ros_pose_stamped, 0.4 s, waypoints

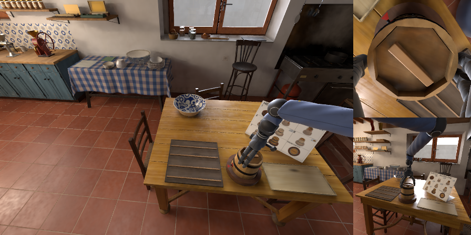R 767 -214 966, -2 2 -100, -86 51 3, 142, tips 0 -83 177, 15 82 179, -15 81 179. Base. Camera 137 23 1728, 70 27 -66, 35 -94 -1
pose: {position: {x: 0.7672, y: -0.2143, z: 0.9662}, orientation: {x: 0.497, y: -0.868, z: -0.015, w: 0.003}}
gripper: {position: 0.1425}
thumb: {thumb_x: 0.0000, thumb_y: -0.0831, thumb_z: 0.1770}
index: {index_x: 0.0152, index_y: 0.0824, index_z: 0.1787}
middle: {middle_x: -0.0152, middle_y: 0.0813, middle_z: 0.1789}
base: {forward: 0.0000, left: 0.0000, turn_left: 0.000}

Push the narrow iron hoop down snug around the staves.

pose: {position: {x: 0.7672, y: -0.2143, z: 0.9660}, orientation: {x: 0.497, y: -0.868, z: -0.015, w: 0.003}}
gripper: {position: 0.1521}
thumb: {thumb_x: 0.0000, thumb_y: -0.0901, thumb_z: 0.1770}
index: {index_x: 0.0152, index_y: 0.0874, index_z: 0.1787}
middle: {middle_x: -0.0152, middle_y: 0.0873, middle_z: 0.1789}
base: {forward: 0.0000, left: -0.0001, turn_left: 0.000}
